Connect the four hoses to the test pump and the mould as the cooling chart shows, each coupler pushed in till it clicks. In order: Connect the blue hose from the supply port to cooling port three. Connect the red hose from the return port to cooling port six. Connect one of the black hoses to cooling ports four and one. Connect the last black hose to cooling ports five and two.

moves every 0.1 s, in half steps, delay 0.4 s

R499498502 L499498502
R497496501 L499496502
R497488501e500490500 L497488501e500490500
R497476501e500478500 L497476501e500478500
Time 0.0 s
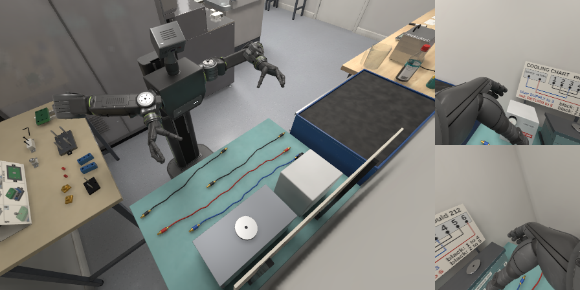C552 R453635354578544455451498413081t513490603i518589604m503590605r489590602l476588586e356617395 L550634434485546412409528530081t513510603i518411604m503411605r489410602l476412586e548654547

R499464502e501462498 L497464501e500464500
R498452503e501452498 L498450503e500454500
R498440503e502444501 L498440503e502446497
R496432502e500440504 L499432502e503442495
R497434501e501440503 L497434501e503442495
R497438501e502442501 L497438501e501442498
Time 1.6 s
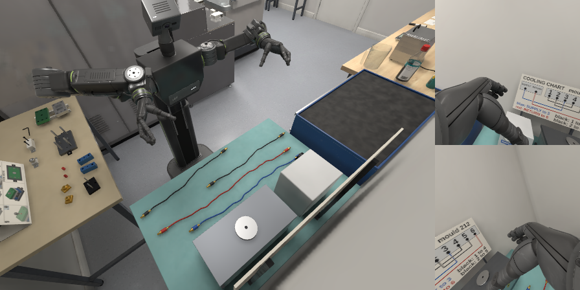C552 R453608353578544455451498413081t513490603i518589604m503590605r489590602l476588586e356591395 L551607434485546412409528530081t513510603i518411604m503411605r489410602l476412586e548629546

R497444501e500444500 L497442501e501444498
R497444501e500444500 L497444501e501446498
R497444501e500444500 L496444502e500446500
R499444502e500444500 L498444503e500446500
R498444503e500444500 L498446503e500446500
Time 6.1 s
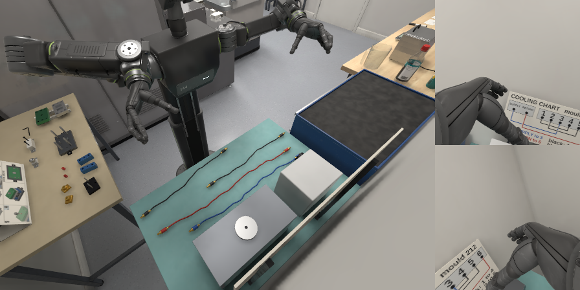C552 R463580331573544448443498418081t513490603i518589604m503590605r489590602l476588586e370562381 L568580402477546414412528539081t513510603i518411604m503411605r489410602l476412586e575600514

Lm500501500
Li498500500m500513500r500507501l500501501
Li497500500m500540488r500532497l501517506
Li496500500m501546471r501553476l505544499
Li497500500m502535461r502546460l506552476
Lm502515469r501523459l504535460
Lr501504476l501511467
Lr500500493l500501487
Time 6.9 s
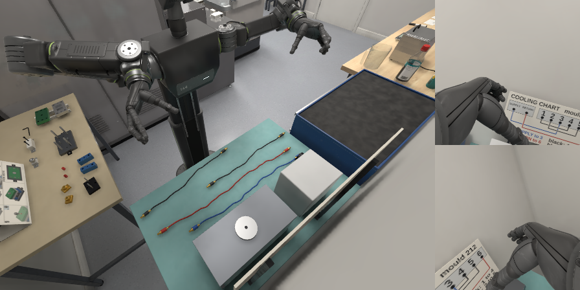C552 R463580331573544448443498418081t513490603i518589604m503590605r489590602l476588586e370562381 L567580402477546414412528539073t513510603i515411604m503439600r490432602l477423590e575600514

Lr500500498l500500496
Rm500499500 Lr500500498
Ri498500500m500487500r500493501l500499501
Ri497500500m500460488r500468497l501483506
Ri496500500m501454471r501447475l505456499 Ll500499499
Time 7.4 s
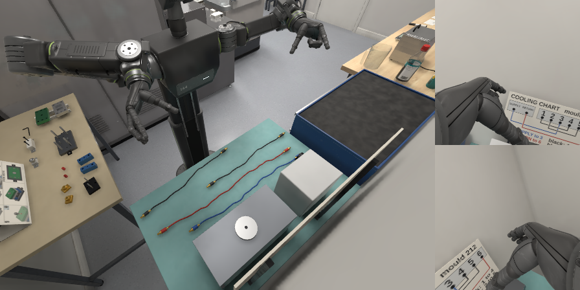C552 R463580331573544448443498418081t513490603i518589604m503590605r489590602l476588586e370562381 L567580402477546414412528539061t513511603i513411604m505463563r491467558l482468553e575600514

Ri497500500m502465461r502455458l506448476
Rm502485469r501477462l504465460
Rl501489469 Ll501500500
Rl500501486
Rr501500498l500500495
R497500498502500497500t500505501i500495501r500501496l500500497 L498504503501500498500t500495501i500505501
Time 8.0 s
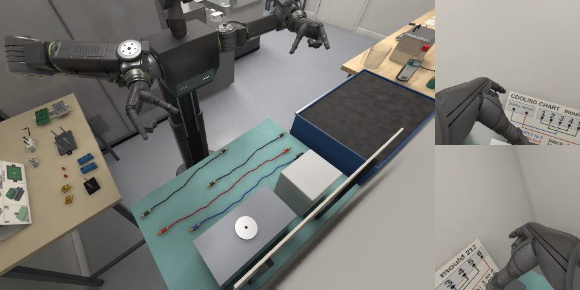C552 R463580331573544448443498418063t513490603i514589604m504541578r491538579l481544584e370562381 L567580402477546414412528539061t513511603i513411604m505463562r491466556l482467550e575600514

R498502489507500490500t500511501i500490501r500501496e496498505 L499514502504500495500t500489501i500510501
R498506476514498481500t500512501i500488501e492508501 L502530501507500490500t500488501i500512501
R497508466521498471500t500513500i500487500 L502544501511500485500t500487500i500513500
R496508458526496464500t500512500i500487500 L504554501513500482500t500488500i500513500
R497508453527496460500t500512500i500487500 L504560501516500482500t500488500i500513500
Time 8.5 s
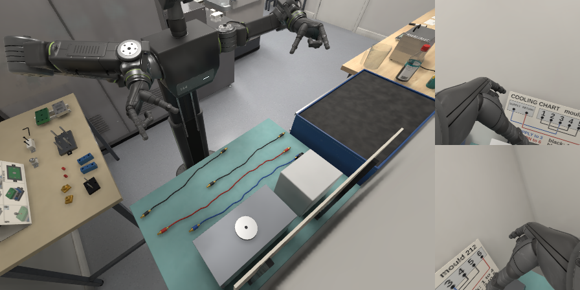C552 R463580331574543448443499418056t513492604i513585605m505537562r492534557l482533551e370563381 L567580402477546414412528539056t513508604i513415605m505463562r491466556l482467550e575600515

R495506452526496457500t500512500i500488500 L504560501515502483500t500488500i500512500
R495506452525496456500t500510500i500495500 L503558500515502483500t500490500i500505500
R494506454524496456500t500503500i500496500 L503556500513502485500t500497500i500504500
R491506454524498456500t501510498i501487497m500500499r500500499l501500499 L503554500515500486500t501490498i501513497m500500499r500500499l500500499
R490506453524498456500t500501500i499499500m499500500r501500500l501500500 L506550499515500486500t500499500i499501500m499500500r501500500l500500499
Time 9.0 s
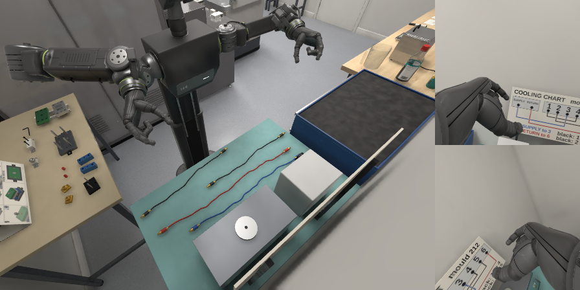C552 R463582323583534456447524418027t513512605i513565605m505537562r491534556l482533550e367570378 L569590402482555418415534541026t513488605i513435605m505463562r491466556l482467550e574602517

R486508451523498455500t501511498i501491498r500500499l500500499 L506548499514500488500t501489498i501509498r500500499
R483510448521498454500t499498501i499505502m500500501r500500501l500500501 L504544498513500489500t499502501i499495502m500500501r500500501l500500501
R477512446521498454500i499504501l500500501 L502542497513500489500i499496501l500500501
R468514445521498454500l501500500 L502538497513498489500
R459518441521500454500 L501536496511498491500
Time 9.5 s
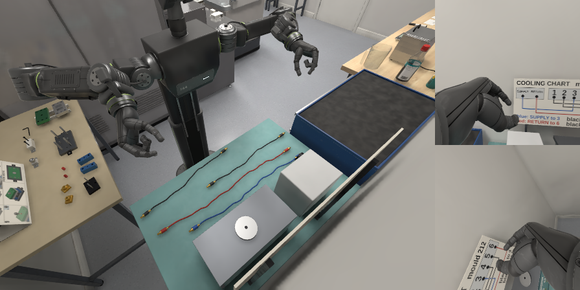C552 R462582313592513462461552424012t513522604i513555604m505537562r492534555l482533550e364581375 L570602402488564424419538545011t513478604i513445604m505463562r492466555l482467550e574603517

R448522435521500454500r500500499 L501536496511498491500
R438528433521502454500t500499500 L501536496511496491500t500501500
R426534429521500454500 L499542494513496489500
R414542428523500455500 L497548493514496488500
R407546430523500455500 L496560495516496485500
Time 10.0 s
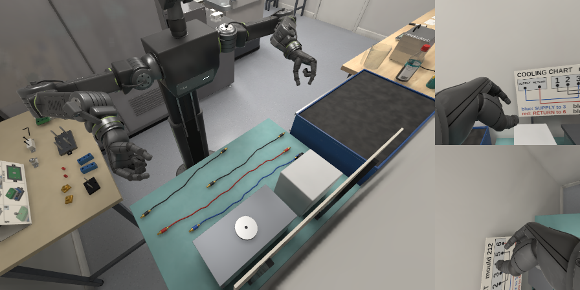C552 R458584303593491464480571432014t513521605i513559606m505537563r492534556l483533550e362592373 L571610401492570429422540548014t513479605i513441606m505463563r492466556l482467550e575604515

R404550438523500455500 L496574495517496480500
R413550449523500455500e510588510 L497588498519496477500
R428552463526500454500 L498598499522496474500
R444552474526500454500e513568512 L498604499523498472500e513528465
R459552485524502456500e512564514 L500606500523498472500
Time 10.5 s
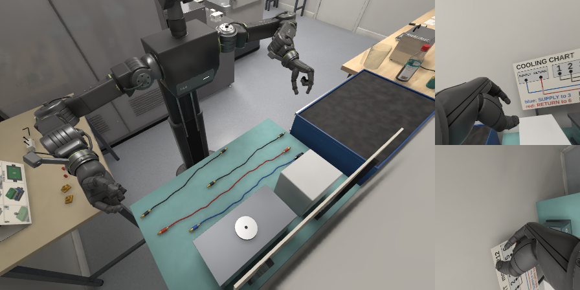C552 R441592287585466460508584446015t512520605i512559606m505537563r492534555l483533550e360616374 L571621399501578437424542550015t512480605i512441606m505463563r492466556l482467550e577607510

R472554494525504456500e513564519 L503602500523498472500
R482556501523506455500e514566522 L504600501522498474500
R493558507523508455500e516566526 L506594499522498474500
R499560512522510456500 L507592500522498476500
R507560515522512456500 L507586500521498478500
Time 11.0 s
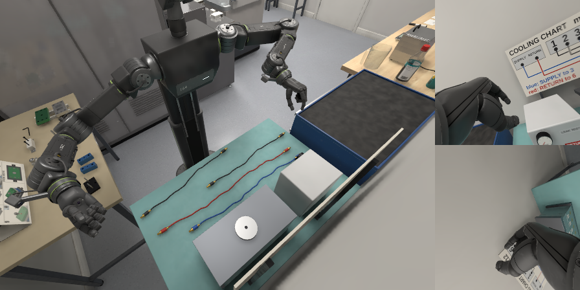C552 R428601280573450454533585459015t512520605i512559606m505537563r492534555l483533550e363628376 L572639399516584448431547555015t512480605i512441606m505463563r492466556l482467550e579611505

R513562517522514456500 L507582500521498478500
R518564520522516456500 L508576499521498481500
R521564522522516456500 L508570499521498481500
R524566525522518456500 L510568500520498482500
R525566523521518458500 L510564497519498484500
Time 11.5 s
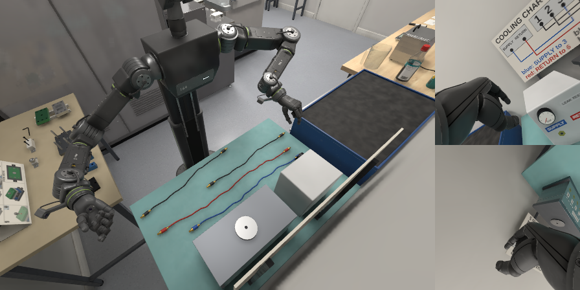C552 R426612280552438441556577470015t512520605i512559606m505537563r492534555l483533550e365641381 L573658398532586461439550561015t512480605i512441606m505463563r492466556l482467550e579619497

R527568524521520458500 L511560498521498485500e497522463
R530568524521520458500 L511556498521496485500e497520460
R533570526522520459500 L511552498519496487500
R533572526522522459500 L510550497518496489500
R534572527521522461500 L510548497520498490500e491528471
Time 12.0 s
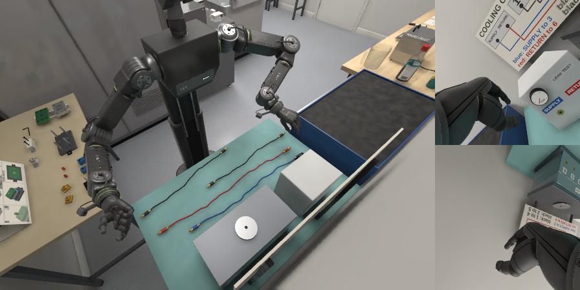C552 R429627283522437426576559472015t512520605i512559606m505537563r492534555l483533550e368651388 L576675398545586475445548568015t512480605i512441605m505463563r492466556l482467550e578627489

R534572527521522461500 L511546498520498490500e483544483
R536570529523522462500 L511544498520496490500e476558492
R538570530523524462500 L511540498519496491500e472564497
R538570530524524460500 L511538498519496491500e470562498
R538572530523524462500 L510538497517498493500e471558496
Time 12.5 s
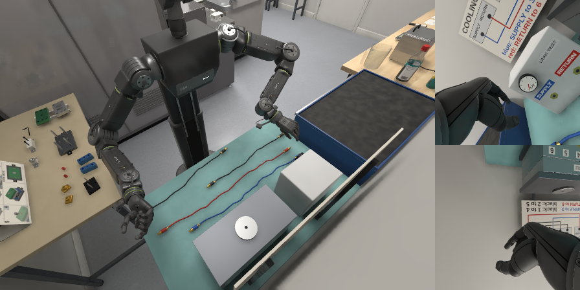C552 R435642287493446416586540467015t512520605i512559606m505537563r492534555l483533550e373658391 L578685397553584488448543573015t512480605i512441606m505463563r492466556l482467550e577632483

R539572528523524462500 L511536498517498493500e470552493
R540572529524524463500 L510536497519498494500e470548490
R540572529524524463500 L510534497519496494500e471544489
R539572531525524462500 L508532499519496494500e469542488
R539574531527524463500 L508530499518496496500e471540486
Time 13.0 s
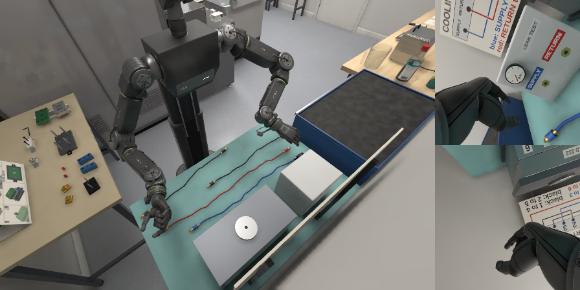C552 R441656292468463413588523458015t512520605i512559606m505537563r492534555l483533550e385668395 L581693397557582500448537577015t512480605i512441606m505463563r492466556l482467550e572642482

R539572531527526463500 L508528499518498496500e471536486
R541572532526526464500e576518521 L507528497518498496500e472534484
R541572532526524464500e558508505 L507528497518498496500e473532483
R540572534527524466500e541502491 L507528497518496496500e471530482
R538572533529524464500e531498481 L506526499520496497500e471530482
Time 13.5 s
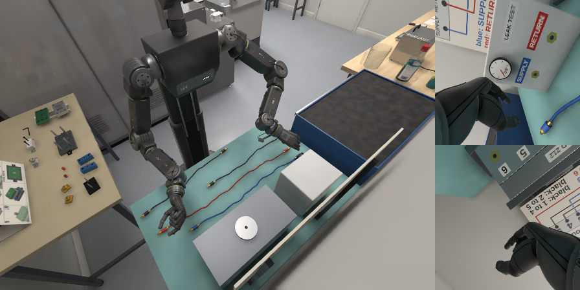C552 R448672298447489416584509446015t512520605i512559606m505537563r492534555l483533550e402677402 L583700396560579512448528580015t512480605i512441606m505463563r492466556l482467550e566651480

R538572533529524464500e530496475 L504526498520498497500e472528480
R537572534529524464500e527494473 L503524500520498500500e472526480
R539570535530522465500e533494482 L504524498518498499500e472524480
R539570535530522465500e544498495 L503524500518498499500e471524479
R537568537530522465500 L502524501518498499500e471522479
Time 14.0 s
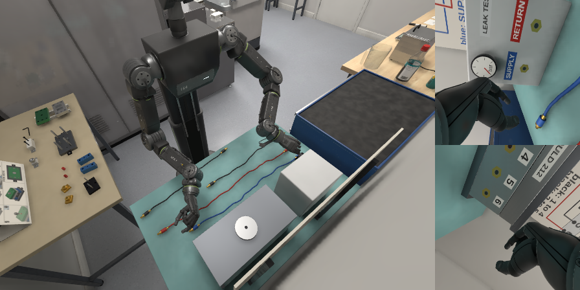C552 R456688304434519427574500433015t512520605i512559606m505537563r492534555l483533550e414679404 L585706396562575523446519582015t512480605i512441606m505463563r492466556l482467550e561657477

R536564536529520467500 L502520501518498499500e472520480
R533558533527516470500 L500518500517498500500e475516480
R527548527523514475500 L499516502514500501500e480514483
R519534521517510483500 L499510502510500500500e487510488
R511518513510506490500
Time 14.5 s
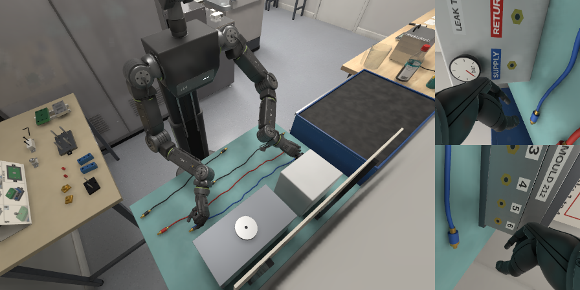C552 R464704311432549445562497422015t512520605i512559606m505537563r492534555l483533550e421679401 L586711396562570534445508583015t512480605i512441606m505463563r492466556l482467550e555662474

hold
hold
hold
hold
hold
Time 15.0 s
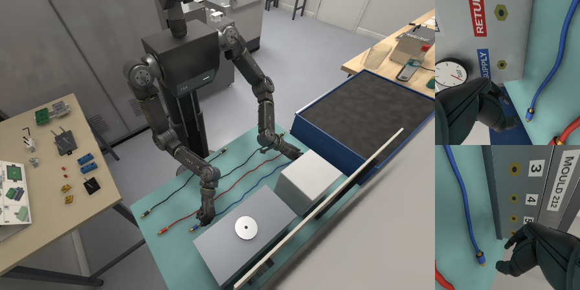C552 R470713317437566459554500416015t512520605i512559606m505537563r492534555l483533550e428679403 L587714396562567541445500583015t512480605i512441605m505463563r492466556l482467550e551665471

hold
hold
R496498502
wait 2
R499498502
hold
R499500502 Le493504500
R495512504501498498500 L507510507e485510504
R489526505e483498493 L513524512e478516506
R485542504e473498483 L519542519
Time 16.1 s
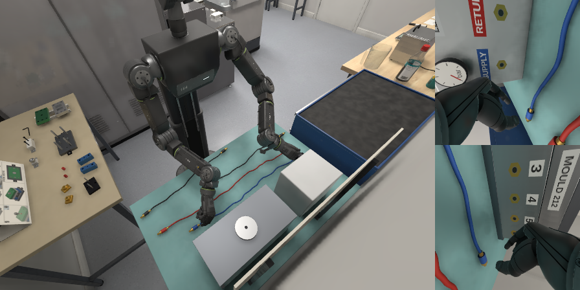C552 R470714317437567460554500416015t512520605i512559606m505537563r492534555l483533550e428679404 L586714396562567541445500583015t512480605i512441606m505463563r492466556l482467550e551665471

R482552501500498500500e470496473 L520552517
R486552499e477494474 L517552515500500500500
R488544499e484494478 L513542509
R491532499e490494480 L507532507
R493524500e493494483 L504522505
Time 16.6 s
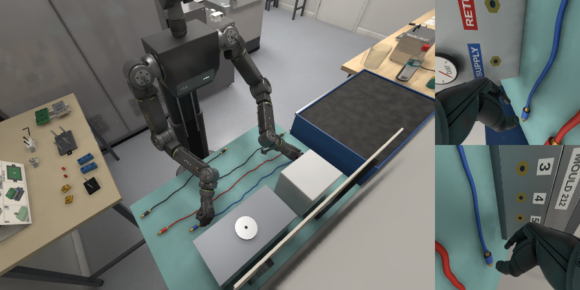C552 R469718317438567459555500416015t512520605i512559606m505537563r492534555l483533550e426679403 L589718398562567541445500583015t512480605i512441605m505463563r492466556l482467550e549667472

L500514503
R497506500
hold
hold
hold
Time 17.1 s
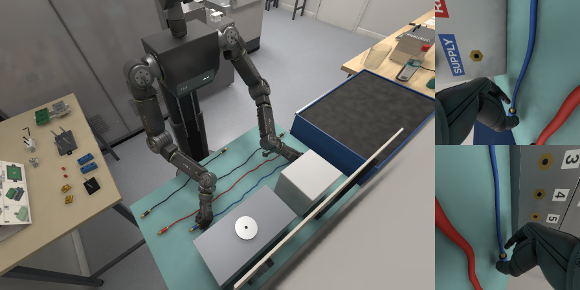C552 R467726317438567459555500417015t512520605i512559606m505537563r492534555l483533550e422678398 L591726399562567541445500583015t512480605i512441606m505463563r492466556l482467550e547668471

R500498500t500506500i500494500 Lt500494500i500506500
R498496499
R498496499500498500500t500506500i500494500 Lt500494500i500506500
Rt501505500i501494500 L499496502t500495500i501506500
Rt501505500i501494500 Lt500495500i501506500
Rt500505500i501494500 Lt500495500i501506500
Rt500505500i501494500 Lt500495500i501506500
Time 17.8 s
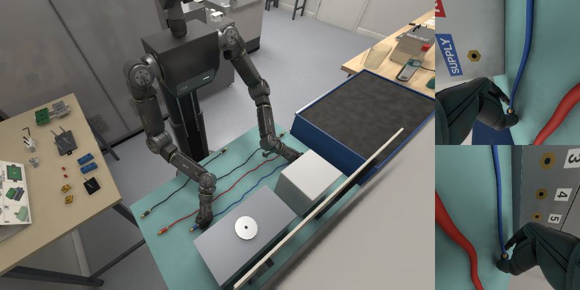C552 R467727317438567459555500417010t512524605i512555606m505537563r492534555l483533550e422677398 L591727399562567541445500583009t513476605i513445606m505463563r492466556l482467550e547668471

Rt500502499i500497499 Lt500498499i500503499
R497498500t501506498i501493497m500500498r500500499l500500499 L500500503t501493498i501508497m500500498r500500498l500500499
Ri501493497m500500497r500500497l500500498 Lt501492497i501509496m500500497l501500498
Rt500511497i501492497 Lt501487497i502510497r500500497
Rm500500497l500500498 L499498502m500500497l501500498
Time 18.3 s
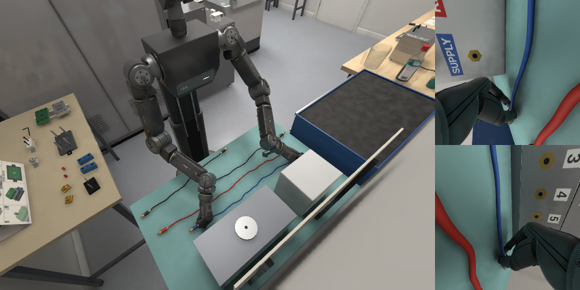C552 R467726317439567459556500417000t513530605i514548607m505537563r492534555l483533550e422677398 L591726399562567541445500583000t512470605i514452607m505463563r492466556l482467550e547668471

R499494502m500500497r500500498l500500498 L499494502m500500497r500500498l500500498
R500486503 L496486502i501510496r500500498l500500498
R504474505 L493474500t501487496i501511496m500500497r500500498l500500498
R505462506 L490462500
R507456507m500500499r500501499l500501499 L487456501m500500498r500499498l500499498
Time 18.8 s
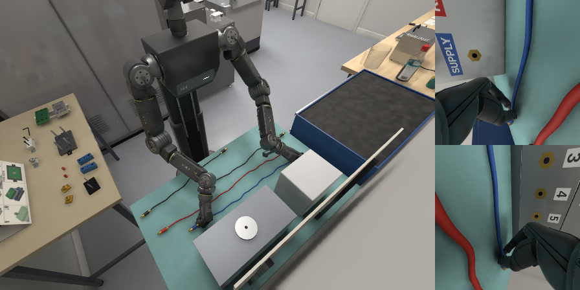C552 R466726316439567459556500417000t512528605i514544606m505537560r492534553l482533548e422677398 L592726399562567541445500583000t512471605i514455606m505463560r492466553l483467548e547668471

R505458506 L487456501
R504470505 L490468500
R502482504
Lm500499499r500499499l500499499
hold
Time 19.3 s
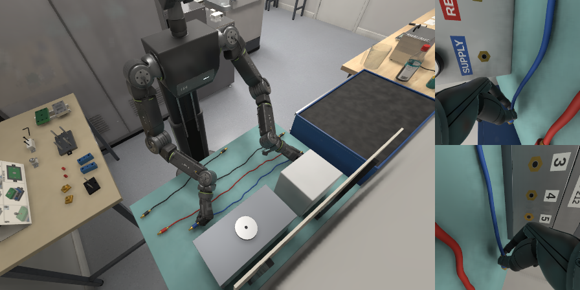C552 R468720317439567459556500417000t512528605i514544606m505537557r492534551l482534546e421678398 L590721399562567541445500583000t512471606i514455606m505463555r492466550l482466545e548667473

hold
R507480507500496500500 L493480500500506500500e497504508
R513464512501488498500 L486464499500512500500e496506519
R522454521501476498500 L478454499500522500500
R524454528502464497500 L473454500500532500500
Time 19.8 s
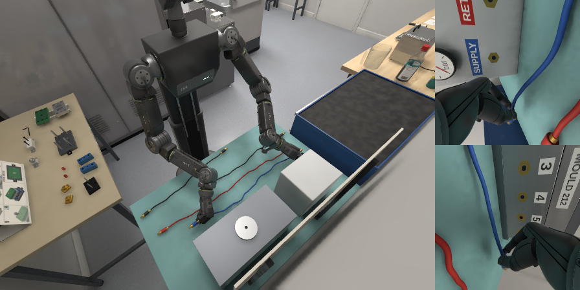C552 R468718318439567459556500417000t512528605i514544606m505537557r492535550l482534545e421678398 L589718399562567541445500583000t512471606i514455606m505462554r492465549l482465544e549667474

R528460533502456497500 L470458500500542500500
R527464534502452497500t501512497i501492497 L467464501500546500500
R530470537502450497500m500500499r500501499 L464472501500548500500
R529476538502450497500t501513497i502491497l500500499 L464476501500548500500
R528480540502448497500m500501498r500501498 L464482501500548500500
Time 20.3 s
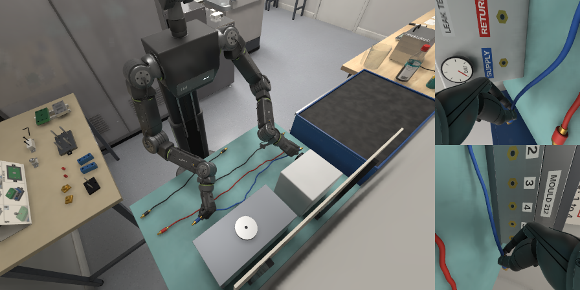C552 R473710321447568450569500428000t512528605i514544606m505537557r492535550l482534545e416678399 L586710398568567531459500591000t512471606i514455606m505462554r492465549l482465544e550667481

R528484540504448498500t501514496 L464484501500548500500
R528488540504448498500i501490496 L463490503500550500500
R527492537504450498500 L466492503500550500500
R526496536504450498500 L469496502500550500500
R524500535504448498500 L470500500500548500500
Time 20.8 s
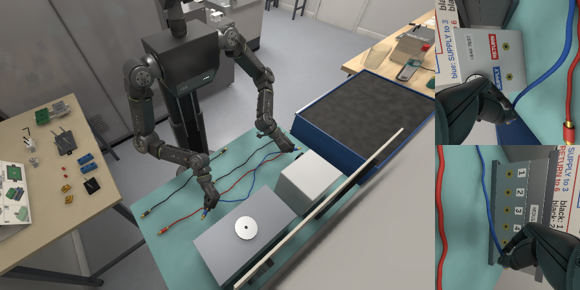C552 R479705327467570437588500453000t512528606i515544606m505537555r492536549l482534545e407677398 L580706397574567509488500599000t512471606i514455606m505462554r492465549l482465544e555663489

R524502532503448500500 L473502500499548502500
R522506528501448498500 L476506500499548502500
R519508521501448498500 L481508499499548502500
R519512519501448498500 L484512498500550500500
R517514515500448500500 L487514498500550500500
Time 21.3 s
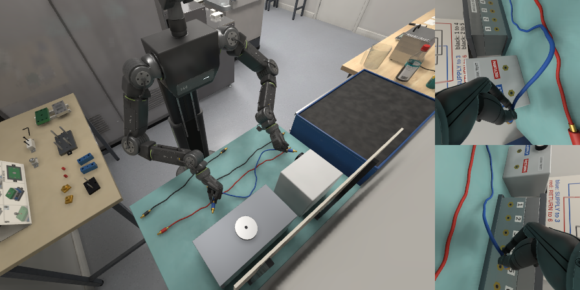C552 R486704335491571431599500487000t512528606i514544606m505538554r492536548l482534544e398672393 L573705397573567484522499598000t512471606i514455606m505462554r492465549l482465544e560657497

R515516511500448500500 L491516496500550500500
R512518504498448499500 L495518494500548503500
R511520498498450499500 L500518493500548503500
R512522494498454496500 L504518491499544502500
R511524485497458498500 L511518488500540500500
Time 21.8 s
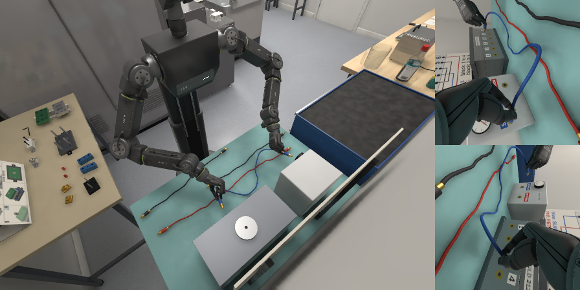C552 R492707339519571432596501527000t512528606i514544606m505538554r492536548l482534544e391662380 L569707395562567458557499582000t512471606i514455606m505462554r492465549l482465544e566648500

R512524477494470495500 L517520483500530500500
R513522468492482494500 L522518476
R512516474 L517512480
L508506489500504500500
hold
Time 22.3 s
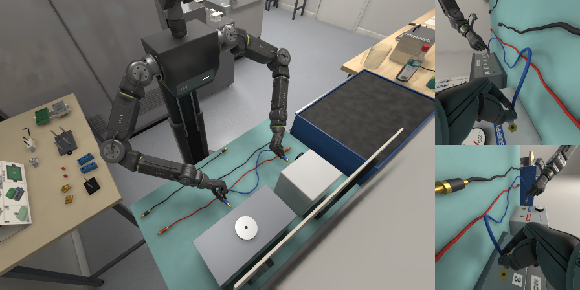C552 R496711339539570440584500554000t512528606i514544606m505538554r492536548l482534544e392652368 L569711392548567443577500564000t512471606i514455606m505462554r492465549l482465544e572641495

hold
hold
hold
hold
hold
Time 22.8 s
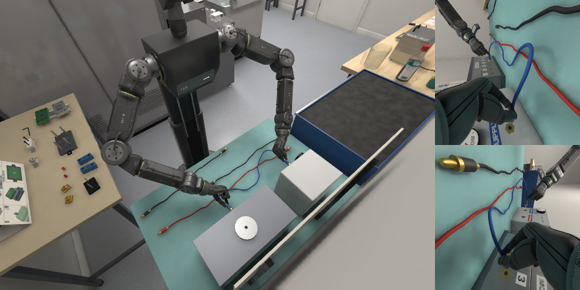C552 R497714335544567440581500559000t512528606i514544606m505538554r492536548l482534544e398646362 L571713389544567440581500559000t512471606i514455606m505462554r492465549l482465544e574638488

L498500503
L498500503
hold
hold
R500500500500502500500
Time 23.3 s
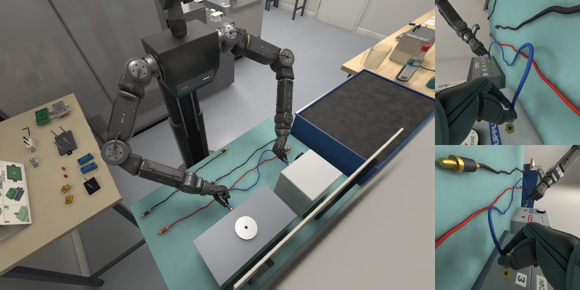C552 R498714335544567440581500559000t512528606i514544606m505538554r492536548l482534544e398646361 L571713389544567440581500559000t512471606i514455606m505462554r492465549l482465544e574638488

R501500498500506500500
R502500497502508501500
R501500496502508501500
hold
R498500499
hold
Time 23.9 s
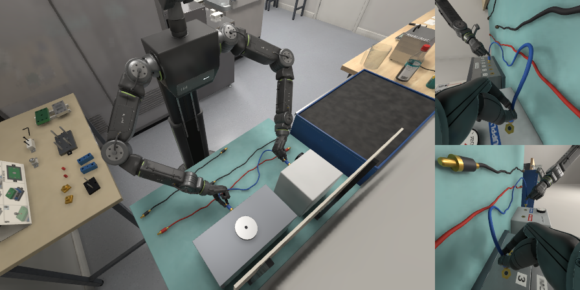C552 R498714335543567439582500558000t512528606i514544606m505538554r492536548l482534544e398647362 L571714389544567440581500559000t512471606i514455606m505462554r492465549l482465544e574639488

hold
R504498495497502500500 L507498493500498500500
R507498490 L515498483
R509498487 L517498480
R509498487 L515498483
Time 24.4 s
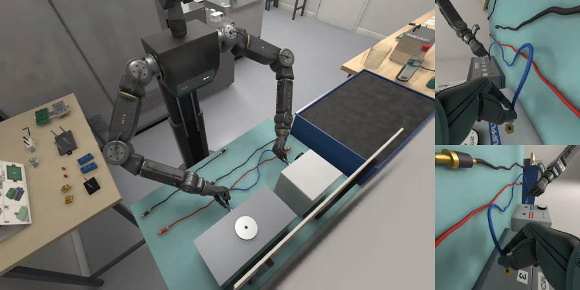C552 R498714334540568439584500555000t512528606i514544606m505538554r492536548l482534544e398649364 L571714389544567440581500559000t512471606i514455606m505462554r492465549l482465544e574639488

R508498489 L509498487
R507498490 L507498490
R507494493 L504498491
R510494497 L503498490
R511492495 L501498488
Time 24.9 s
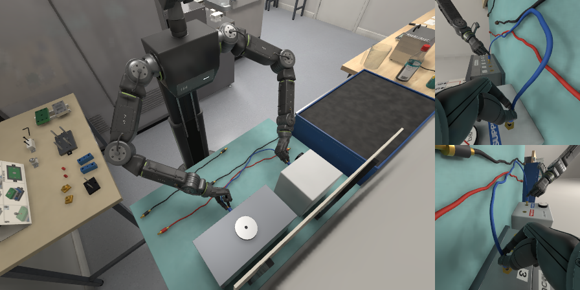C552 R500714332540567438584501554000t512528606i514544606m505538554r492536548l482534544e399649363 L574714386544567440580500560000t512471606i514455606m505462554r492465549l482465544e574638485

R511494491 L501498488
L503500490
R507498490 L503500492
hold
hold
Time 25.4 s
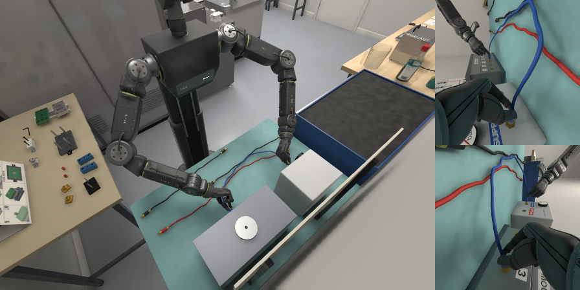C552 R501713331540567438584501554000t514528606i514544606m505538554r492536548l482534544e402648362 L575713384544567440580500560000t512472606i514455606m505462554r492465549l482465544e574638482

hold
R500498500
R494498508
R489500515
R487502518
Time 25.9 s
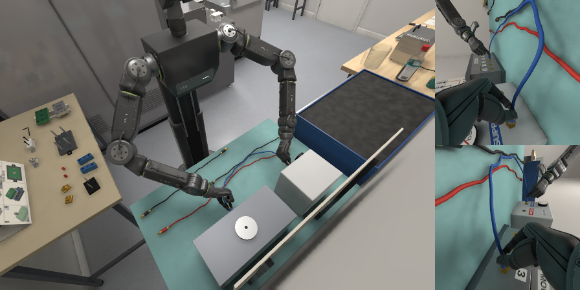C552 R501713331540567438584501554000t515528606i514544606m505538554r492536548l482534544e403648361 L575713384544567440580500560000t513472606i514456606m505462554r492465549l482465544e574638481

R488500516t500513496i502492497
Rt500511497i501494498m500499501r500500501
Rl500500501
Rm500499502r500499502
hold
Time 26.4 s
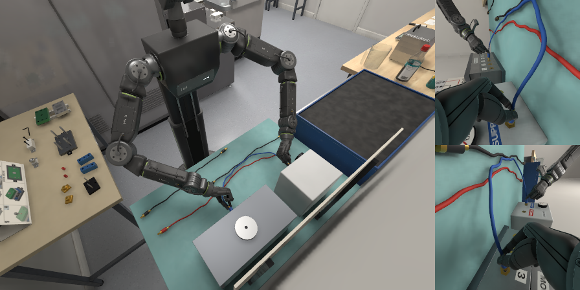C552 R500714332540567438584501554000t513528606i514544606m505538554r492536548l482534544e400649363 L575714383544567441580500560000t513472606i514456606m505462554r492465549l482465544e575638481

hold
R499500502501496498500
R497500500501494498500
R497500498501490498500
R496500495500490500500
R499500492
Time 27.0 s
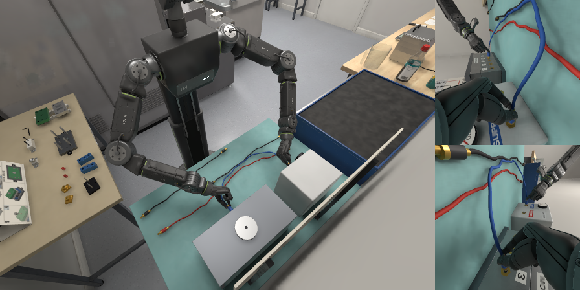C552 R500714333540567437584501554000t513528606i514544606m505536556r492535550l482534545e399650364 L575713383544567440580500560000t513472606i514456606m505462554r492465549l482465544e574638481

R501500491
R504498491
R506498492
R507496493
R508494496
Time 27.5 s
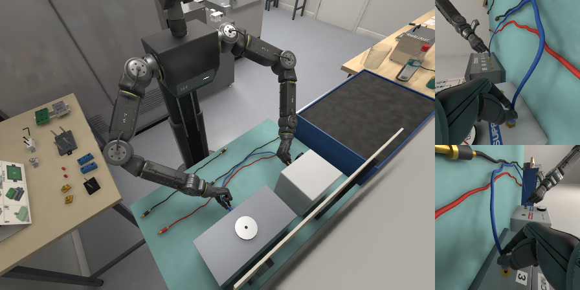C552 R500714332544567440581500559000t513528606i514544606m505536556r492535550l482534545e402643359 L575713383544567440580500560000t513472606i514456606m505462554r492465549l482465544e574638481

R509492494
R507494493
hold
R505496496
Rt499513497i501493498
